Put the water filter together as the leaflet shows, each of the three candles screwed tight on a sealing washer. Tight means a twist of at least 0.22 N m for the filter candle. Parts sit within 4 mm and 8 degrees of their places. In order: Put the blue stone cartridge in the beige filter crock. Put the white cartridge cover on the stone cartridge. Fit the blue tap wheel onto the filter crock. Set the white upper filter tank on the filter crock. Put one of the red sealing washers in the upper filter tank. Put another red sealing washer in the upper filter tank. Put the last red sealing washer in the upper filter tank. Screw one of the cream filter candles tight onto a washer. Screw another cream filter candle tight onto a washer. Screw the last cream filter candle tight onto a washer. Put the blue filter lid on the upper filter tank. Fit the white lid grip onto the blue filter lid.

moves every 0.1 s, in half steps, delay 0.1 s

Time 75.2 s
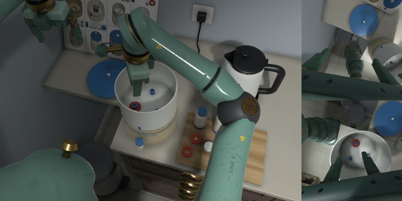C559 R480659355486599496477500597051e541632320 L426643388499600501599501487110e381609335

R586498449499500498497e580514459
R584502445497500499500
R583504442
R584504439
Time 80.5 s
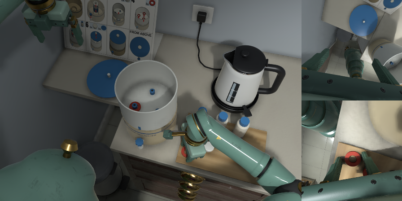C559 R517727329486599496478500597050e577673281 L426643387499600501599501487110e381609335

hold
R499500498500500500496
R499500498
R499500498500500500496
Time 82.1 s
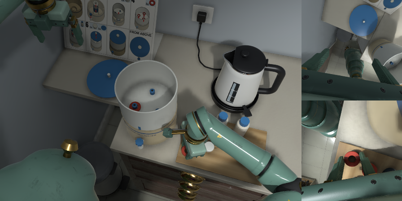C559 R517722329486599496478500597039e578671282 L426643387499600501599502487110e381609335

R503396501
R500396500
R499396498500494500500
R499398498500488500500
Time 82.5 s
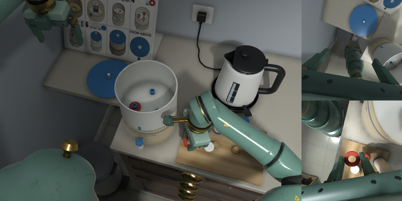C559 R518701330486599497478500597039e579661286 L426643387499600501599502487110e381609335

R498410501498478501500
R496424502497468499500
R498436501499462498500
R497444499500462500500
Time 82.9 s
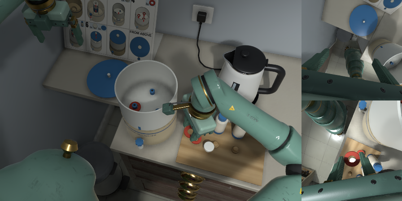C559 R517681330487599494463501593039e578649291 L426643387499600501599502487110e381609335

R498448501500462500500
R498448501500462500500
R498448501500462500500
R496450500500462500500
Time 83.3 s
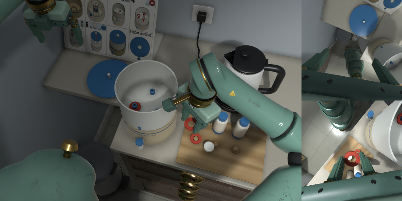C559 R517670330490599491438501578039e576639294 L426643387499600501599502487110e381609335

R493454504500462500500
R491462509500462500500
R485472514500462500500
R480482519500462500500
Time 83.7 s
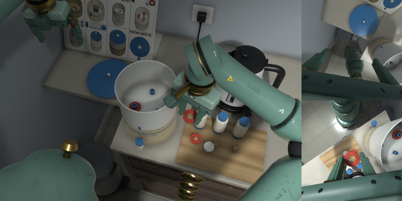C559 R516660331493599488418501557039e573630297 L426643387499600501599502487110e381609335

R476490523500462500500
R473494527501462502500
R469498528503462501500
R468500531502462499500
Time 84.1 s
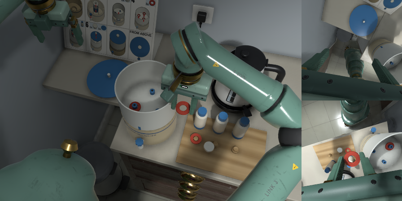C559 R511657336496599486405501531039e567624302 L426643387499600501599502487110e381609335

R467498532500462500500
R466498530501462502500
R468500529503462501500
R470502530502462499500
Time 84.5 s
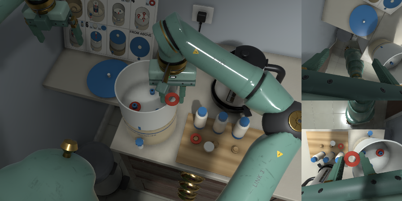C559 R504657343500599485400501503039e559620308 L426643388499600501599502487110e381609335

R472504529500462500500
R474508528501464502500
R477516525503464501500
R482526518502462499500
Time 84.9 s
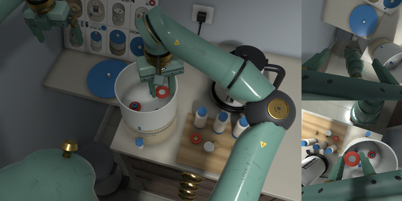C559 R498658350504599486403501474039e550617312 L426643388499600501599502487110e381609335

R487544511500462500500
R494562505501462502500e500540513
R500580500501462502500
R502588499500464500500
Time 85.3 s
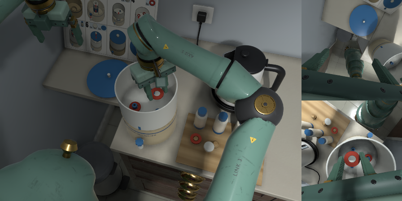C559 R495668353508599488415501448039e547621315 L426643387499600501599501487110e381609335

R501582497500476500500
R501574497500486500500
R502556499
R502540499
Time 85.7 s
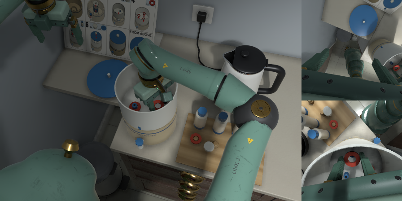C559 R495686352510599490426501432039e549631317 L426643387499600501599501487110e381609335

R499520498
R499506498
hold
hold
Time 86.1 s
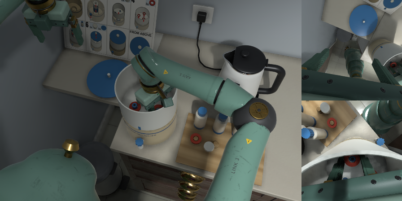C559 R495691353510599490427501432039e549635317 L426643387499600501599501487110e381609335

R500500500
R498502501
R498504501
R498502501
hold
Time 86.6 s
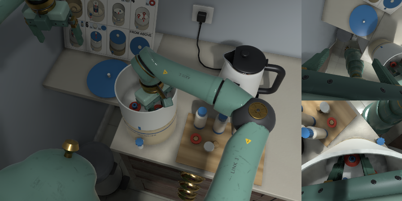C559 R495692353510599490427501432039e549635317 L426643387499600501599501487110e381609335

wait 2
R499500498
R499502498
R500504500
R500504500
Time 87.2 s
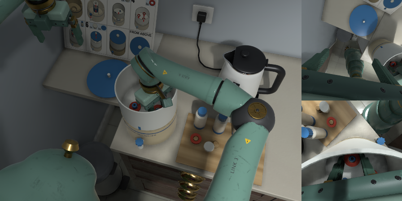C559 R495693353510599490427501432039e549635317 L426643387499600501599501487110e381609335

R499504498
hold
R499502498
R500502500
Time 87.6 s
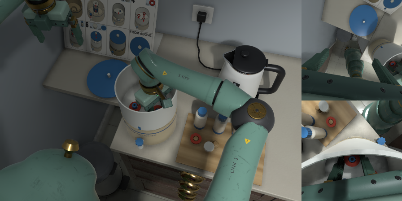C559 R495693353510599490427501432039e549636317 L426643387499600501599501487110e381609335

R500504500
R499504498
R499504498
R499504498
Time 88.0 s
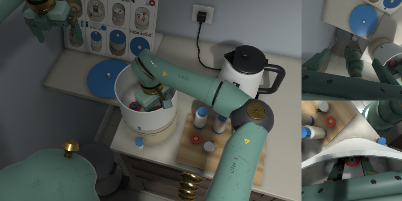C559 R495694353510599490427501432039e549636318 L426643388499600501599501487110e381609335

R500504500
R500502500
R499502498
R499502498
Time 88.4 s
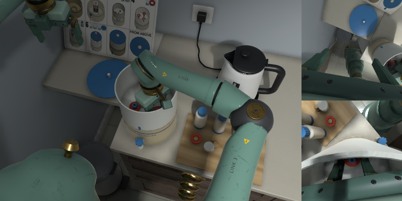C559 R495695353510599490427501432039e549637318 L426643388499600501599501487110e381609335

R500502500
R500504500
R499504498
R499504498
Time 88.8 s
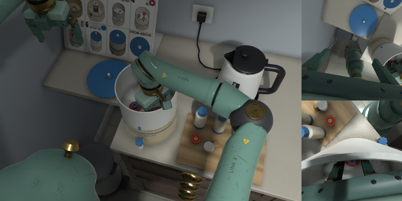C559 R494696353510599490427501432039e549638318 L426643387499600501599501487110e381609335

hold
hold
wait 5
R499500498500500500514
R499500498500500500511
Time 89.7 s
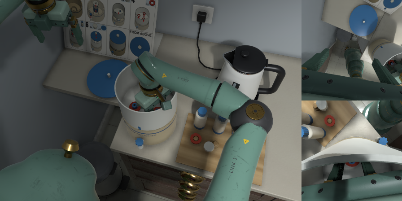C559 R494697353510599490427501432039e549638318 L426643387499600501599501487110e381609335

hold
hold
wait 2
R502478499500498500500
R502454499
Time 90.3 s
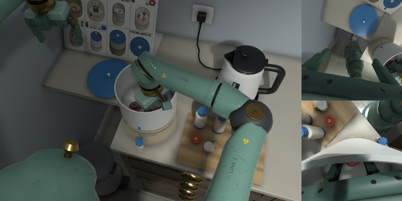C559 R494697353510599490427501432050e549638318 L426643387499600501599501487110e381609335

R501426497502496499500
R498406496500494500500
R496394497500494500500
R496394500500494500500
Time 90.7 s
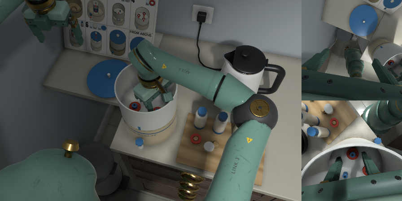C559 R495682353511599491429501430050e548628317 L426643387499600501599501487110e381609335

R505402497500486500500
R518418491500478500500
R531448485500470500500
R536476482500464500500
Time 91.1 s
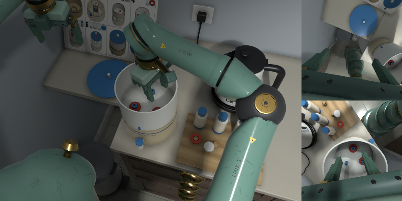C559 R496661352511599492436501423050e547614313 L426643388499600501599501487110e381609335

R537490484500462500500
R537496484498462501500
R537498484499462498500
R534498483499464498500
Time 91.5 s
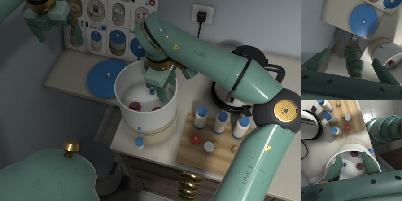C559 R504658349512599495460501408050e553611307 L426643388499600501599501487110e381609335

R534498483500464500500
R537500484500462500504e532506475
R535500485500462500500
R535500485500462500500
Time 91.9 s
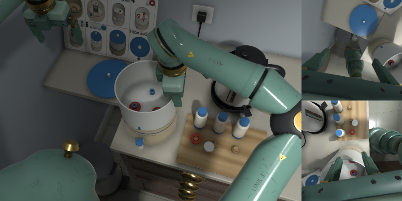C559 R511658346514599499487501401050e560610302 L426643387499600501599501487110e381609335

R534500483500462500500
R534500483499464498504
R532500484499464498504
R531504487500462500500
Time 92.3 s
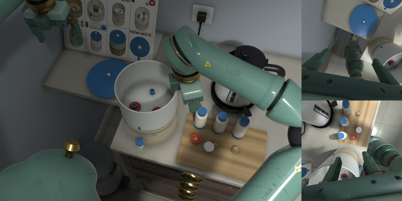C559 R519658342513599503516501401054e567611295 L426643387499600501599501487110e381610335

R530508488500462500500
R525510488500462500500
R518516491500464500500
R513522496500464500503
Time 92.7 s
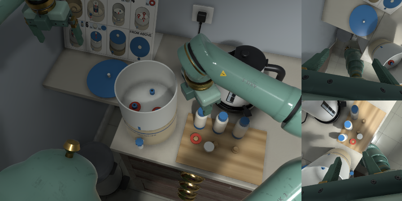C559 R525660340512599507543501410054e573612289 L426643387499600501599501487110e381610335

R508528498497462499500
R504532498499462498495
R500536500500462500500
R500538500500462500500
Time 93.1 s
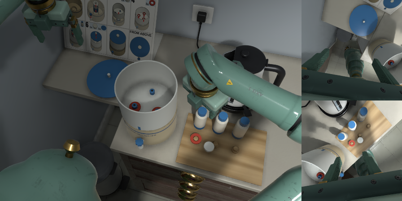C559 R527666339510599510567500426052e576616287 L426643388499600501599501487110e381610335

R501540502500462500500
R499540503500464500500
R498538501500464500500
R497538499500462500500
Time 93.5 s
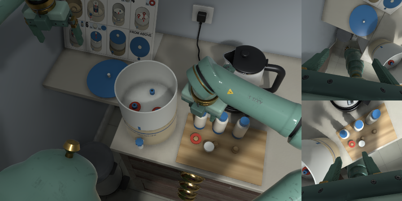C559 R527675340507599512585500447052e578620286 L426643387499600501599501487110e381610335

R499538498501462502500
R500540500501462502500
R499540503500462500500
R497542504500462500500
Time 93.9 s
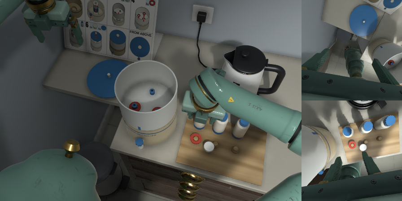C559 R527683340503599513596501474052e580625285 L426643387499600501599501487110e381610335

R496546502500464500500
R498554501500464500500
R499570503500470500500
R502586504502480499500
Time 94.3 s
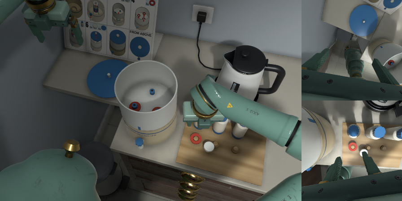C559 R527694341499599513600501502052e580629286 L426643387499600501599501487110e381610335

R502586504
R501576502501498502500
R500558500
R500542500
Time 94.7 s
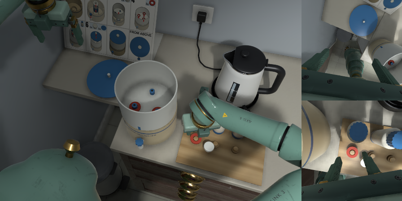C559 R527712342498599513599501511052e580637288 L426643388499600501599502487110e381610335

R500522500
hold
hold
hold
R499502498
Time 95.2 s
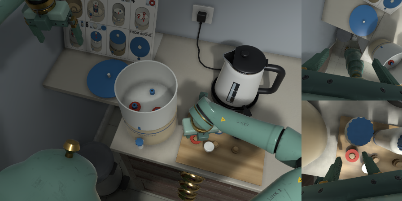C559 R527718342498599514599501511052e580640289 L426643387499600501599501487110e381610335

R499506498
R499510498
R499512498
R499512498
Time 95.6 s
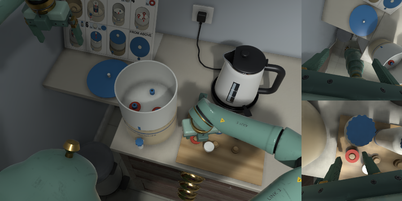C559 R527719342498599513599501511052e580641289 L426643387499600501599501487110e381610335

R499510498
R499510498
R501510497
R501510497
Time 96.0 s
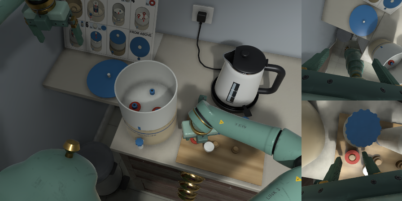C559 R527722342498599513599501511052e580642290 L426643387499600501599501487110e381610335

R501510497
R499510498
R500508500
R500506500
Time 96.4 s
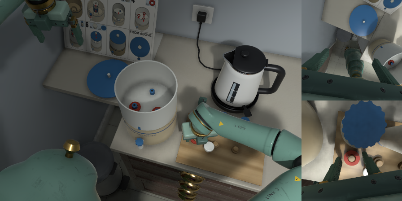C559 R527724341498599513599501511052e580643290 L426643387499600501599502487110e381610335

hold
hold
R499500498500500500496
hold
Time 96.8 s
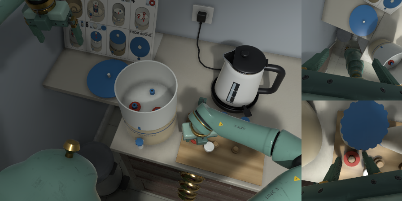C559 R527725342498599513599501511052e580644290 L426643387499600501599501487110e381610335

R500498500500500500497
R500498500
R500498500500500500496
hold
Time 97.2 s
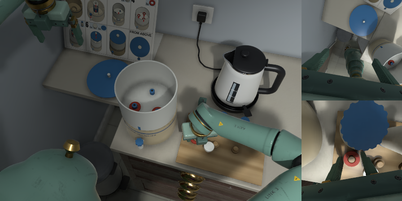C559 R527725342498599513599501511040e580644290 L426643387499600501599501487110e381610335

R499500498500500500496
hold
R499500498500500500496
hold
R500498500500500500496
R500498500500500500505
hold
R499500498
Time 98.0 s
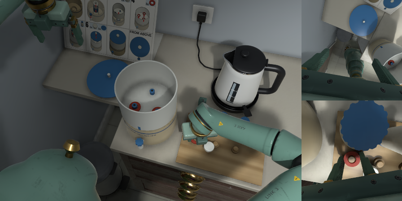C559 R527725342498599513599501511039e580644290 L426643387499600501599501487110e381610335

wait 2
R502492499e497488499
R502482499
R501468497
R500456496
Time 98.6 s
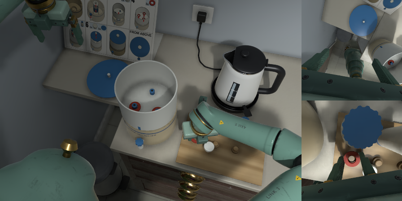C559 R527723341498599513599501511039e579641290 L426643387499600501599501487110e381608335

R499432498
R499412498
R498400496499502498500
R498398496499504498500
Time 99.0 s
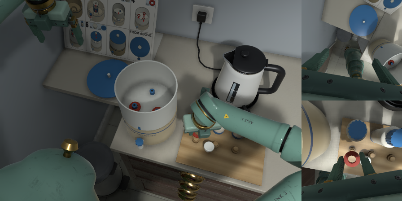C559 R527707341498599514599501511039e581635287 L426643387499600501599501487110e381609335

R499402498500506500500
R500404500500506500500
R500402500498506501500
R500400500498506501500
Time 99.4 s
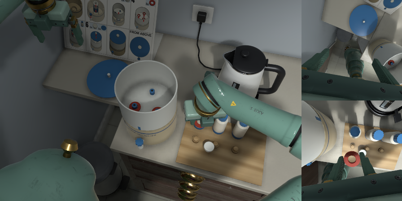C559 R527686341498599514600501506039e581626284 L426643387499600501599502487110e381609335

R501402502499506498500
R497406504499506498500
R485412514500508500500
R468424529500512500500
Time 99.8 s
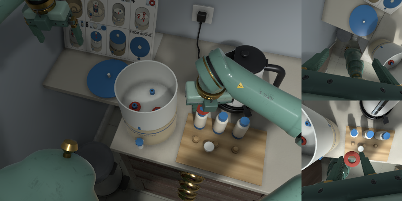C559 R527665342499599514600501502039e579617283 L426643387499600501599502487110e381609335

R446454544500516500500
R431482559500516500500
R426496563502516499500
R424500564502516499500
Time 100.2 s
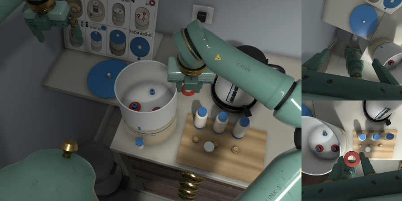C559 R515657352501599513600500491039e568609294 L426643387499600501599502487110e381609335

R424504564503516501500
R425508566503518501500
R427512565503518501500
R432520560503514501500
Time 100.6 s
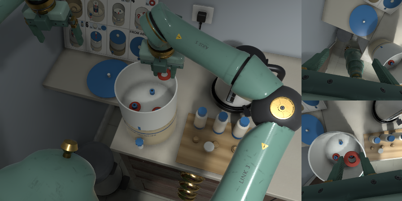C559 R499657366503599513597500478039e551608308 L426643387499600501599502487110e381609335

R451548542503510501500
R475580521
R491596509
R500596504
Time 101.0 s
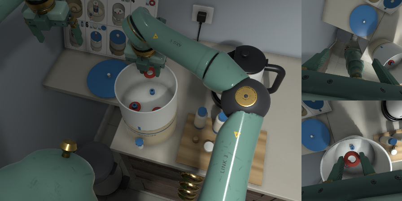C559 R490670374503599513596500472039e539613316 L426643387499600501599501487110e381609335

R502588499
R501578497
R499560498
R502542499
